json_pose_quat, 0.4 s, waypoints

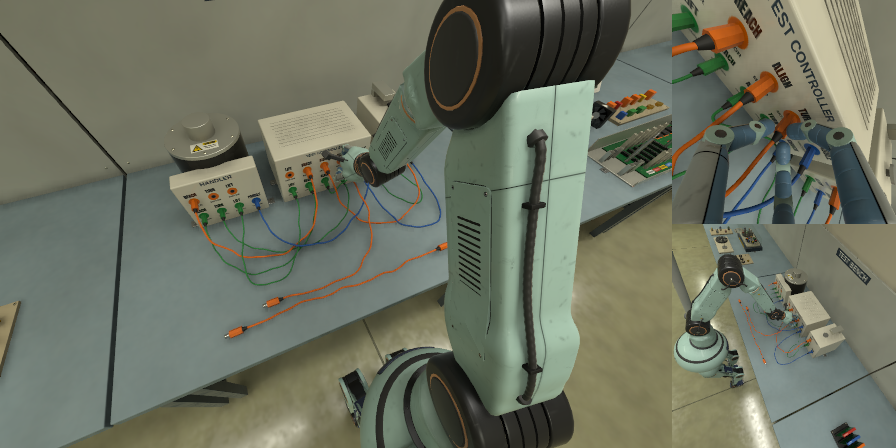R 582 -67 126, 77 -1 -64, 31 -87 38, 19, tips 0 -21 145, 11 6 142, -18 9 145. Base. Head -22 55. Camera 39 183 670, 53 -22 -82, -38 -93 0
{"arm": {"position": [0.582, -0.067, 0.126], "rotation": [0.112, 0.877, 0.229, 0.408], "gripper": 0.019, "thumb": [0.000, -0.021, 0.145], "index": [0.011, 0.006, 0.142], "middle": [-0.018, 0.009, 0.145]}, "base": [0.000, 0.000, 0.000], "head": [-0.385, 0.961]}

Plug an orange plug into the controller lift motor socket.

{"arm": {"position": [0.579, -0.068, 0.126], "gripper": 0.028, "thumb": [0.000, -0.023, 0.146], "index": [0.018, 0.011, 0.146], "middle": [-0.019, 0.011, 0.146]}}
